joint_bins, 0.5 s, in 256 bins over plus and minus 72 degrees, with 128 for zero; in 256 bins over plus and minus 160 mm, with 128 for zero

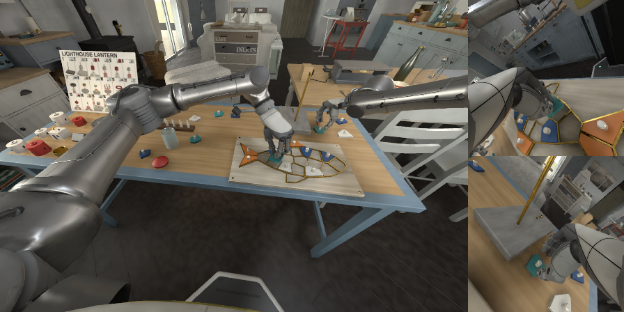R joints 103 61 -123 87 90 -19 35, 799 -323 32, 7 1 -100, 95 32 7, 36, tips 14 25 134, 25 76 136, 7 77 135, -11 43 71. L joints 82 32 -62 92 124 -72 -64, 547 -90 56, -2 -17 -99, 69 71 -14, 0, tips 17 -41 134, 27 -60 136, 7 -56 134, -11 -46 60. Torso joints 556. Base. Head 7 45. Camera 136 9 443, 69 9 -71, 13 -99 0

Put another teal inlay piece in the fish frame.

128 128 128 128 128 128 128 89 128 128 128 128 128 128 128 128 128 128 128 128 126 127 127 127 126 128 127 0 128 128 128 128 128 128 128 128 128 128 128 128 128 128 128 128 128 128
